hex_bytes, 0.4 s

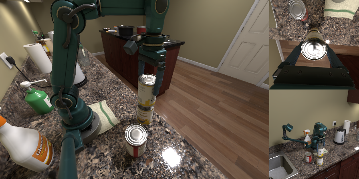R 51 214 298, 0 100 0, -57 0 82, 75. Camera 420, 0 61 79, 100 0 0

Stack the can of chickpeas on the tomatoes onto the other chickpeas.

7FC7FF8BF80080080031B
